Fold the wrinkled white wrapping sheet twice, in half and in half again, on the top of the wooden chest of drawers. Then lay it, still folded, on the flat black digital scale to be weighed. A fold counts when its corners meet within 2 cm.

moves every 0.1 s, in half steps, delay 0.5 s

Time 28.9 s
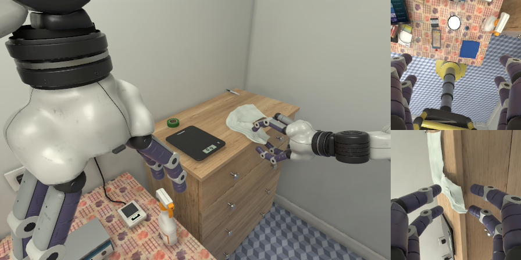C532 R574629442448539576522592468064t529456735i529545735m471544735r471455734e729572348 L469575304500600500561500580202t529617735i529383734m471383734r471617734e394536226

Rt500505500i500495500m500495500r500504500
Rt500505500i500495500m500495500r500504500
Rt500505500i500495500m500495500r500504500
Rt500505500i500495500m500495500r500504500
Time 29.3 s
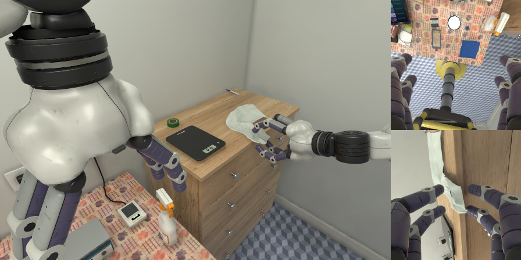C532 R574629442448539576522592468052t529462735i529539735m471538735r471461734e729572348 L469575304500600500561500580202t529617735i529383734m471383734r471617734e394536226

Rt500505500i500495500m500495500r500504500
Rt500505500i500495500m500495500r500504500
Rt500505500i500495500m500495500r500504500
Rt500505500i500495500m500495500r500504500
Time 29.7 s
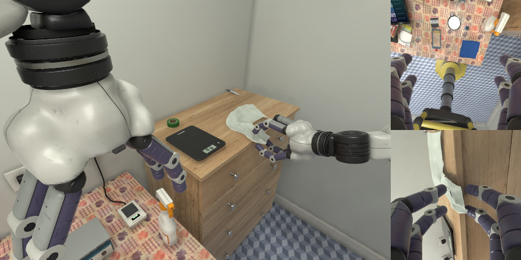C532 R574629442448539576522592468040t529468735i529534735m471533735r471465734e729572348 L469575304500600500561500580202t529617735i529383734m471383734r471617734e394536226

Rt500505500i500495500m500495500r500504500
Rt500505500i500495500m500495500r500504500
Rt500505500i500495500m500495500r500504500
Rt500505500i500495500m500495500r500504500
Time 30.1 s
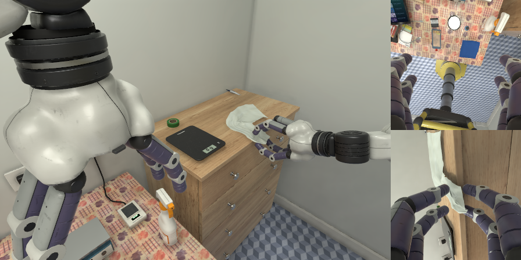C532 R574629442448539576522592468028t529474734i529528735m471527735r471470734e729572348 L469575304500600500561500580202t529617735i529383734m471383734r471617734e394536226

Rt500505500i500495500m500495500r500504500
Rt500505500i500495500m500494500r500504500
Rt500505500i500495500m500494500r500504500
Rt500505500i500495500m500494500r500504500
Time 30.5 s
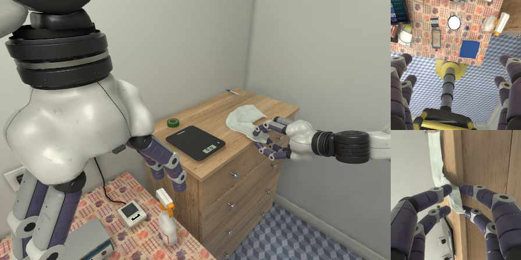C532 R574629442448539576522592468016t530481734i529522735m471521735r471475734e729572348 L469575304500600500561500580202t529617735i529383734m471383734r471617734e394536226

Rt500505500i500495500m500494500r500504500
Rt500506500i500494500m500494500r500504501
Rt500502499i500497499r500504500
Rr500505500
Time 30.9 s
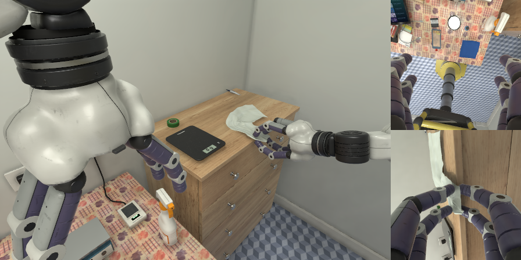C532 R574629442448539576522592468003t530487734i529516735m471515735r471479734e729572348 L469575304500600500561500580202t529617735i529383734m471383734r471617734e394536226

Rr500507499
hold
Rt500504498i500495498m500494497r500505498
Rt500509496i500487495m500486494r500512495
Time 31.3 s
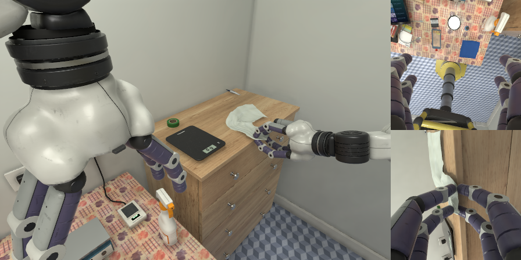C532 R574629442448539576522592468000t530490736i529514736m471508736r471483735e729572348 L469575304500600500561500580202t529617735i529383734m471383734r471617734e394536226

Rt500514494i500480491m500478490r500519491
Rt500516492i500477489m500475487r500523489
Rm500475488
hold
R500496500t500516493
R497482501
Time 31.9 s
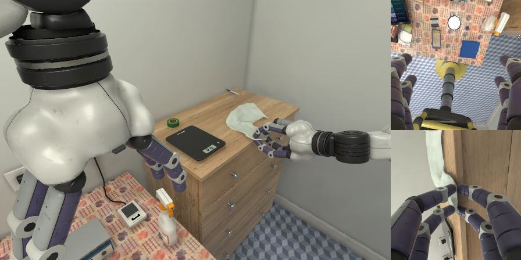C532 R574628442448539576522592468000t530489735i529514735m471509736r471485736e729572348 L469575304500600500561500580202t529617735i529383734m471383734r471617734e394536226

R495466506496500498500e497480501
R492456512490500493500
R488452517483500488500m500476488
R485456518479500484500i500477490e465436524
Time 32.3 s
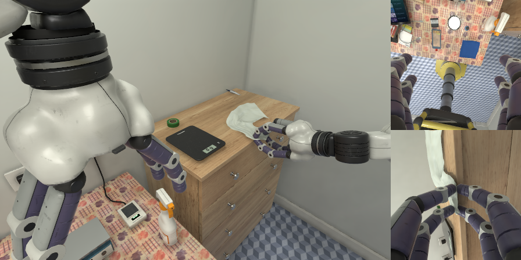C532 R574629442448539576522592468000t530490735i529513735m471508736r471485735e729572348 L469575304500600500561500580202t529617735i529383734m471383734r471617734e394536226

R485460518475500482500
R486462522473502481500
R485464524473502481500
R482466525473500481500
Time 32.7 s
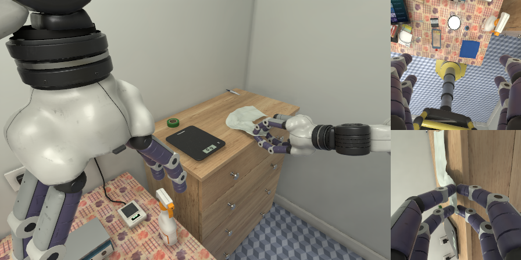C532 R573623443449542575524591465000t530490735i529513735m471508736r471485735e728569348 L469575304500600500561500580202t529617735i529383734m471383734r471617734e394537226

R481468527474500479500
R481474527474502479500
R479474528473502481500
R480478530473502481500
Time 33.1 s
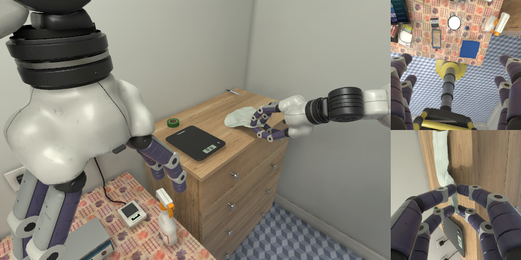C532 R570615447454560566534580450000t530490735i529513735m471508736r471485735e720555353 L469575304500600500561500580202t529617735i529383734m471383734r471617734e394537226

R482484525479502484500
R490492513489500491500
hold
hold
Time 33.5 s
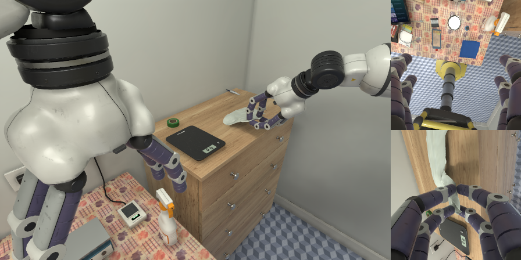C532 R567609452464578552544563436000t530490735i529513735m471508736r471486735e704538359 L469575304500600500561500580202t529617735i529383734m471383734r471617734e394537226

hold
hold
hold
hold
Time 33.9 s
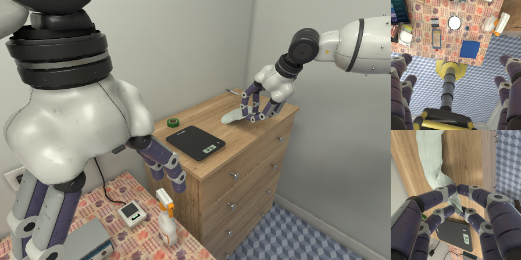C532 R563606456473589537550546427000t530490735i529513735m471508736r471485735e688529365 L469575304500600500561500580202t529617735i529383734m471383734r471617734e394537226

hold
hold
hold
hold
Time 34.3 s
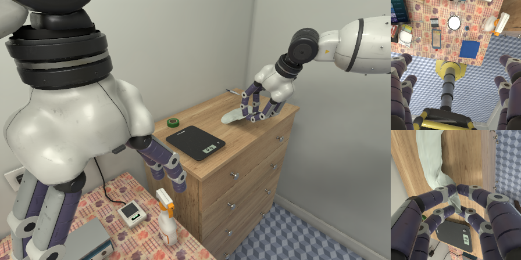C532 R564606456473588538550547427000t530490735i529513735m471508736r471485735e688529364 L469575304500600500561500580202t529617735i529383734m471383734r471617734e394537226

hold
hold
hold
hold
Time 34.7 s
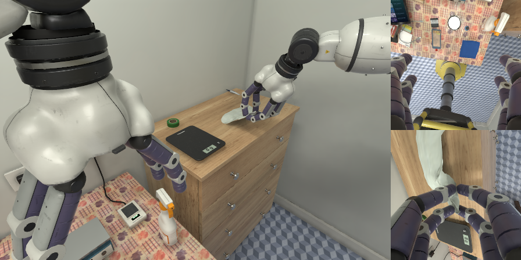C532 R564606457473588538550547427000t530490735i529513735m471508736r471485735e688529364 L469575304500600500561500580202t529617735i529383734m471383734r471617734e394537226

hold
hold
hold
hold
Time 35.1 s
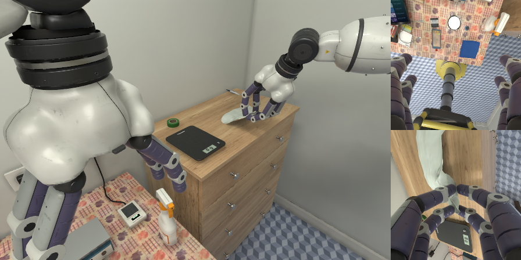C532 R564606457473588538550547427000t530490735i529513735m471508736r471485735e688529364 L469575304500600500561500580202t529617735i529383734m471383734r471617734e394537226

hold
hold
hold
hold
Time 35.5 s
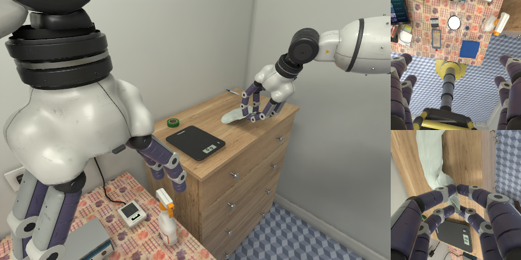C532 R564606456473588538550547427000t530490735i529513735m471508736r471485735e688529364 L469575304500600500561500580202t529617735i529383734m471383734r471617734e394537226

hold
hold
hold
hold
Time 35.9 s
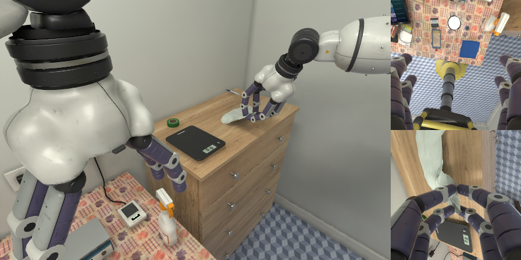C532 R564606457473588538550547427000t530490735i529513735m471508736r471485735e688529364 L469575304500600500561500580202t529617735i529383734m471383734r471617734e394537226

hold
hold
hold
hold
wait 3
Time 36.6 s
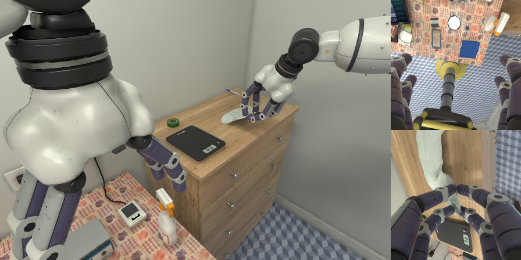C532 R564606457473588538550547427000t530490735i529513735m471508736r471485735e688529364 L469575304500600500561500580202t529617735i529383734m471383734r471617734e394537226

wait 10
R499488502499500497500
R497476503495500496500
R493464506492500494500
R494456508490500493500
R492450512488500492500
R491452511489500491500
R489454515487500490500
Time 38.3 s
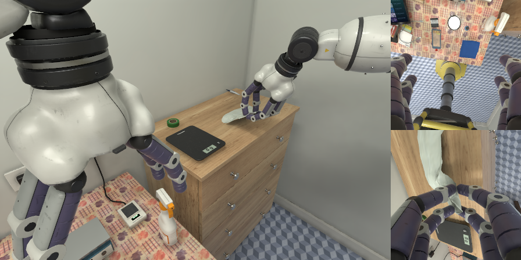C532 R564605457474589538550546427000t530490735i529513735m471508736r471485735e687529364 L469575304500600500561500580202t529617735i529383734m471383734r471617734e394537226

R489454515485502489500e422478513
R488452517484502486500
R487456518485500484500
R486462516488500488500
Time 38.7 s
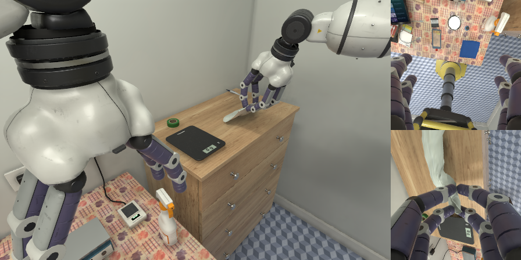C532 R563595458478593530553537424000t530490735i529513735m471508736r471485735e679523365 L470575304500600500561500580202t529617735i529383734m471383734r471617734e394537226

R489474510491502491500
R496488505496502494500
hold
hold
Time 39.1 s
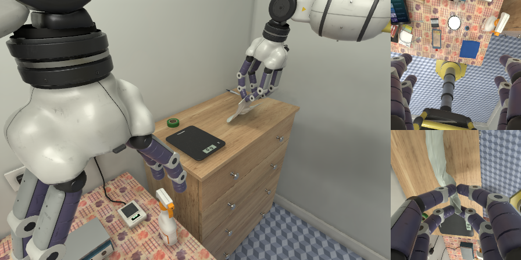C532 R561585461486597519555523420000t530490735i529513735m471508736r471485735e663519368 L469575304500600500561500580202t529617735i529383734m471383734r471617734e394536226

hold
hold
hold
hold
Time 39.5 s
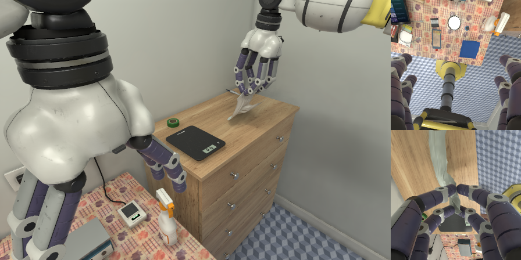C532 R559580463491599512556515418000t530490735i529513735m471508736r471485735e648517369 L469575304500600500561500580202t529617735i529383734m471383734r471617734e394536226

hold
hold
hold
hold
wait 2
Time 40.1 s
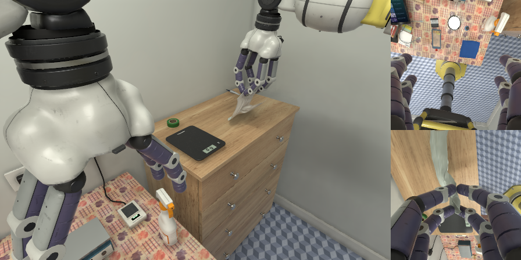C532 R559580463491599513556515418000t530490735i529513735m471508736r471485735e648517369 L469575304500600500561500580202t529617735i529383734m471383734r471617734e394536226

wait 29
R499506502498500499500
R498516504496500498500
R496526505494500495500
R497530503492500494500
R497534503492500494500e470522513
R498534504492500494500
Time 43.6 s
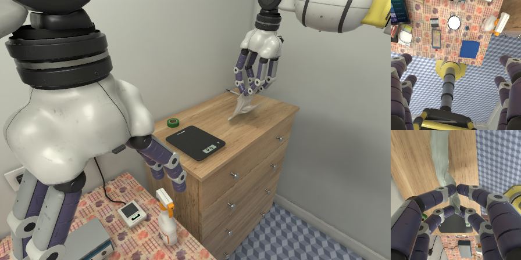C532 R559580463491599513556515418000t530490735i529513735m471508736r471485735e648517369 L469575304500600500561500580202t529617735i529383734m471383734r471617734e394536226

R499534502494500493500e473526512
R499534502496500494500
R500534500495500496500e484532515
R500532500494500495500e488538517
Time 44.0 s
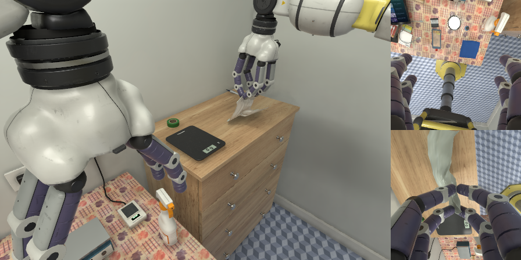C532 R559585463494599508556510418000t530490735i529513735m471508736r471485735e642519370 L469575304500600500561500580202t529617735i529383734m471383734r471617734e394536226

R502534501494500495500e488536517
R501532498495500498500e488534512
R501526498495500498500
R501520498e492522507
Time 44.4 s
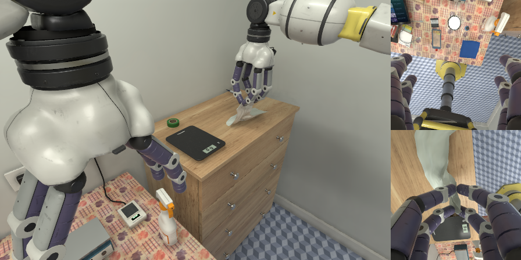C532 R559593464498600503556504417000t530490735i529514735m471508736r471485735e637525373 L469575304500600500561500580202t529617735i529383734m471383734r471617734e394537226

R498508499499500497500
hold
hold
hold
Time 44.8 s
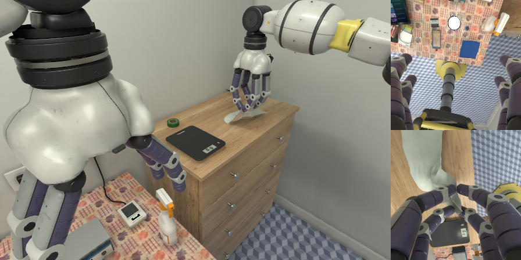C532 R559600464501600499556498417000t530490735i529514735m471508736r471485735e635533376 L469575304500600500561500580202t529617735i529383734m471383734r471617734e394536226

hold
hold
hold
hold
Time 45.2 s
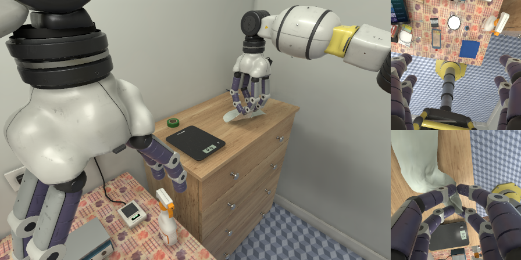C532 R559603463502600497556496417000t530490735i529514735m471508736r471485735e633535377 L470575304500600500561500580202t529617735i529383734m471383734r471617734e394537226

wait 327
R500486491
R498472479
R500454467e517460486
R504444458498498499500
R507440451
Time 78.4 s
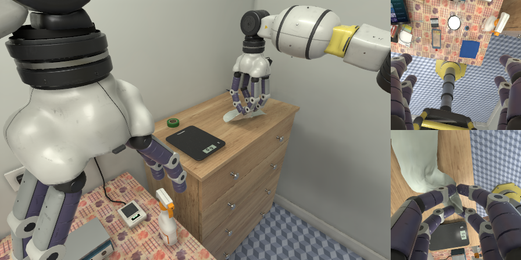C532 R559603463502600497556496417000t530490735i529514735m471508736r471485735e633535377 L469575304500600500561500580202t529617735i529383734m471383734r471617734e394537226

R508448449496500500500
R508452449
R507454446494500499500
R509458442493500497500e518466484
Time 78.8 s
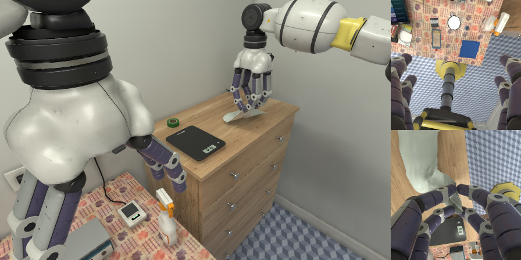C532 R559596458503600497556496417000t530490735i529514735m471508736r471485735e636531375 L469575304500600500561500580202t529617735i529383734m471383734r471617734e394537226

R512458440491500496500
R516460437491500496500
R516464437489500495500
R514472436489500495500
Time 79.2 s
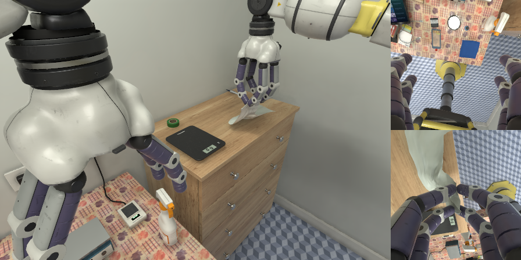C532 R561584447503600497556496418000t530490735i529514735m471508736r471485735e644522372 L469575304500600500561500580202t529617735i529383734m471383734r471617734e394537226

R513484438489500495500
R512506440489500495500
R510526445488500497500
R506536459489500495500
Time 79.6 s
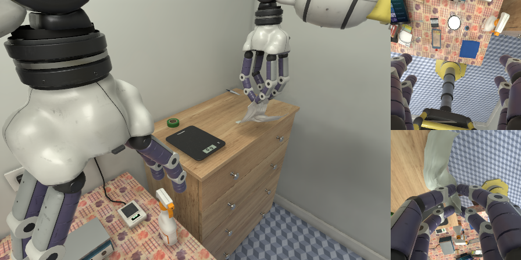C532 R564575433506600494556492418000t530490735i529514735m471508736r471485735e650515368 L469575304500600500561500580202t529617735i529383734m471383734r471617734e394536226

R504532473491500496500
R500520485492500498500
R501506494
Re500510504
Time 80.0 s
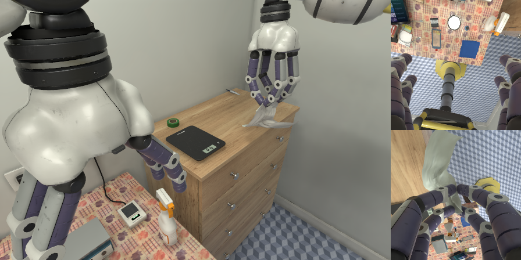C532 R566574419509599489556486418000t530490735i529514735m471508736r471485735e656511365 L469575304500600500561500580202t529617735i529383734m471383734r471617734e394536226

hold
hold
hold
hold
